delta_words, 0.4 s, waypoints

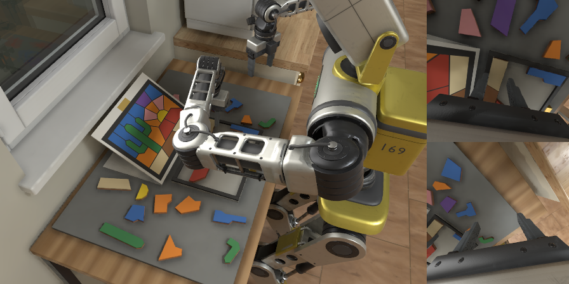R 165 704 966, 0 100 0, 76 0 65, 81. L -10 777 781, 0 100 0, 95 0 -31, 40. Base. Camera 839, 0 75 66, 100 0 0

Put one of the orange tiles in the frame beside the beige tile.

R right 0 L left 16 up 13 near 60 ccw 20 open 3 B500500500
